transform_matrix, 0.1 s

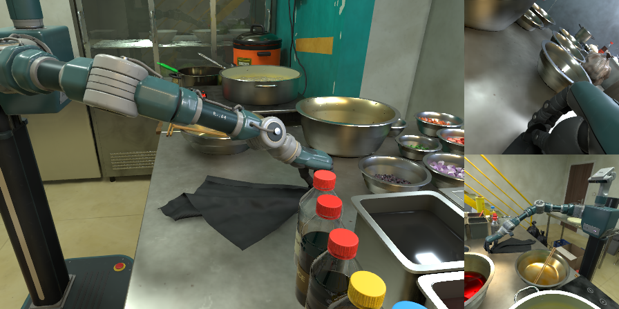R 773 -294 820, 25 2 -97, 97 7 25, 0, tips 16 43 123, 25 52 126, 7 52 124, -10 42 58, -22 41 52. Camera 474 -988 1253, 10 90 -43, 99 -12 0
matrix: -0.074 0.965 0.250 0.773 0.997 0.072 0.020 -0.294 0.001 0.250 -0.968 0.820; gripper: 0.000; thumb: 0.016 0.043 0.123; index: 0.025 0.052 0.126; middle: 0.007 0.052 0.124; ring: -0.010 0.042 0.058; little: -0.022 0.041 0.052

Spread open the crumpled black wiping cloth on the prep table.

matrix: -0.075 0.965 0.250 0.773 0.997 0.072 0.019 -0.294 0.001 0.250 -0.968 0.820; gripper: 0.041; thumb: 0.015 0.015 0.124; index: 0.024 0.073 0.126; middle: 0.006 0.078 0.125; ring: -0.010 0.040 0.066; little: -0.022 0.040 0.057
